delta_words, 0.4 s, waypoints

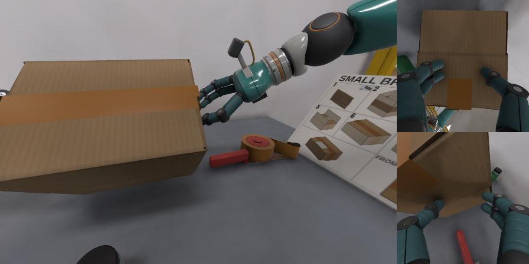R 9 93 310, -82 54 19, 3 -28 96, 66, tips 0 -42 145, 12 41 146, -12 41 147. L -289 105 213, 82 40 42, -9 -62 78, 66, tips 0 41 146, 12 -41 146, -12 -42 147. Base. Head 0 26. Camera 1073, 0 44 90, 100 0 0

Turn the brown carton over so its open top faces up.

R left 9 down 5 near 2 cw 1 tipleft 1 open 6t500495501i500499500m500500500 L right 8 down 7 tipaway 20 cw 6 tipright 3 close 1t500501501i500501500m500503501 B500500500
